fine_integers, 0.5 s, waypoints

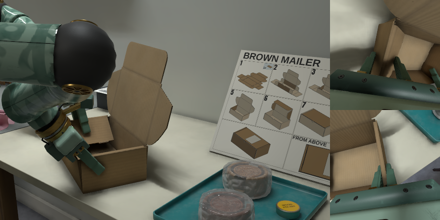R 462 -130 837, 62 -2 -79, -3 -100 0, 9. L 508 121 838, 12 -34 -93, -1 -94 34, 48. Base. Camera 220 -890 1196, 46 84 -28, 88 -47 0
46165,-12956,83657,29608,-430,10231,906,50826,12097,83767,27891,200,1748,4778,0,0,0

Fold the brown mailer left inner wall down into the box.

46180,-12890,83419,29652,-353,10224,0,50710,12430,82333,29224,255,3430,3395,0,-5,3
